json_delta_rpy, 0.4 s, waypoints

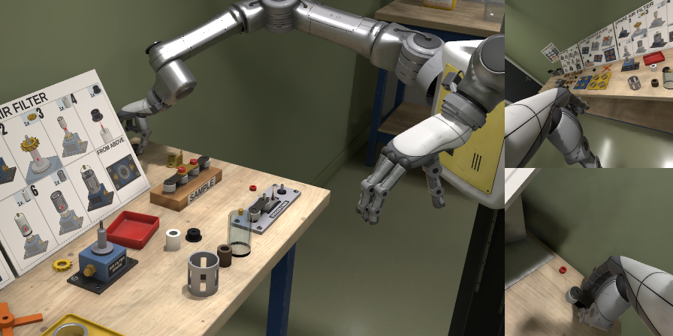R 726 -522 28, 5 -5 -100, 73 -67 7, 33, tips 15 26 134, 26 75 135, 6 75 135, -11 43 71. L 479 304 276, 0 0 -100, -100 0 0, 104, tips 9 10 133, 25 -112 135, 6 -113 135, -11 -113 131. Base. Camera 1016 1026 745, -34 -83 -44, -94 35 6

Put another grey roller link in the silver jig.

{"right": {"position": {"x": -0.5, "y": 0.7, "z": -6.2}, "rotation": {"roll": 0.0, "pitch": -0.1, "yaw": 0.0}, "grip": 0.30, "thumb": {"thumb_x": 0.3, "thumb_y": 0.0, "thumb_z": 0.0}, "index": {"index_x": 0.0, "index_y": -1.0, "index_z": 0.0}, "middle": {"middle_x": 0.0, "middle_y": -2.0, "middle_z": 0.0}, "ring": {"ring_x": 0.0, "ring_y": 0.0, "ring_z": 0.1}}, "left": {"position": {"x": -0.2, "y": -0.2, "z": 0.1}, "rotation": {"roll": 0.0, "pitch": -0.1, "yaw": 0.0}}}
